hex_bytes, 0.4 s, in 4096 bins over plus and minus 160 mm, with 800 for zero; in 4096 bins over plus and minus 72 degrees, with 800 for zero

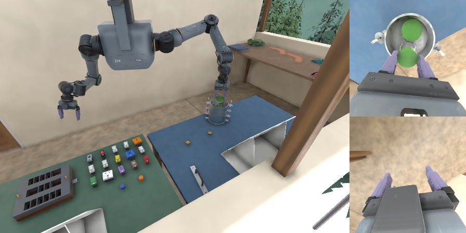R -723 685 923, -17 97 -18, -98 -18 -5, 94. L 313 651 1087, 0 100 0, -97 0 25, 53. Base. Camera 835, -2 60 80, 100 3 0

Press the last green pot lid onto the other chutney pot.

8008008008008008000008038049BB8008008008B6800800800
